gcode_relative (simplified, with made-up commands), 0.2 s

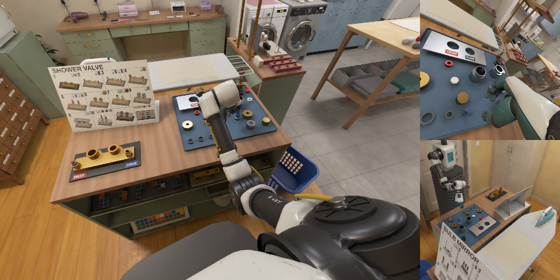R 542 -336 123, 0 0 -100, 75 -66 0, 28, tips 14 26 125, 24 68 125, 6 69 126, -10 40 66, -22 39 60. Base. Head -25 50. Camera 66 -36 643, 57 -27 -77, -42 -91 0

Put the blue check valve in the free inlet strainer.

G91 G1 X2.5 Y11.9 Z-1.4 A0.0 B0.0 C-8.5 S27.8
